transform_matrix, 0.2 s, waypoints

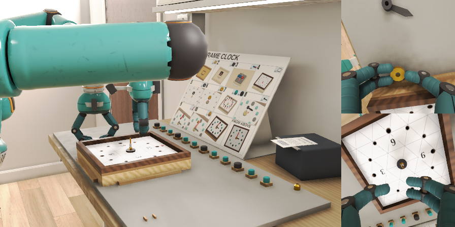R 461 -28 89, 0 1 -100, 34 94 1, 26, tips 0 -22 130, 12 21 131, -12 21 131. L 391 145 30, -2 0 -100, 97 -25 -2, 18, tips 0 19 129, 12 -16 130, -12 -16 130. Base. Camera 121 -825 337, 45 86 -22, 88 -47 -1
right matrix: -0.941 0.338 0.002 0.461 0.338 0.941 0.010 -0.028 0.001 0.011 -1.000 0.089; gripper: 0.026; thumb: 0.000 -0.022 0.130; index: 0.012 0.021 0.131; middle: -0.012 0.021 0.131
left matrix: 0.255 0.967 -0.016 0.391 0.967 -0.255 0.001 0.145 -0.003 -0.016 -1.000 0.030; gripper: 0.018; thumb: 0.000 0.019 0.129; index: 0.012 -0.016 0.130; middle: -0.012 -0.016 0.130
base: 0.000 0.000 0.000

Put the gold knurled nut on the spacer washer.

right matrix: -0.801 0.599 0.005 0.504 0.599 0.801 0.009 -0.065 0.001 0.011 -1.000 0.088; gripper: 0.027; index: 0.012 0.022 0.131; middle: -0.012 0.022 0.131
left matrix: 0.127 0.992 -0.016 0.396 0.992 -0.127 -0.001 0.130 -0.003 -0.016 -1.000 0.068; gripper: 0.002; thumb: 0.000 0.015 0.128; index: 0.012 -0.013 0.129; middle: -0.012 -0.013 0.129
